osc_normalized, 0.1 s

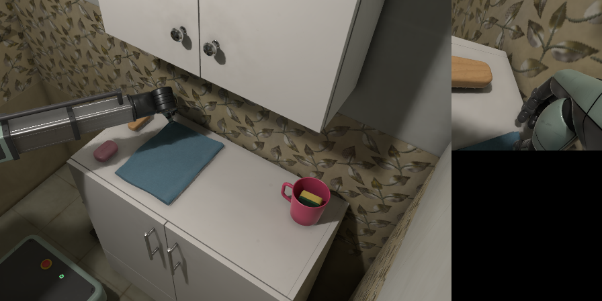R 741 -280 38, 17 -8 -98, 70 71 7, 22, tips 15 28 125, 24 65 126, 6 65 125, -10 40 66. Camera -49 -1029 1098, 55 35 -76, 56 -83 2

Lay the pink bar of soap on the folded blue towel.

[-0.064, 0.024, 0.037, 0.009, 0.018, 0.058, 0.45, 0.000, -0.018, -0.001, 0.000, 0.017, 0.000, 0.000, 0.017, 0.000, 0.000, 0.000, 0.000]
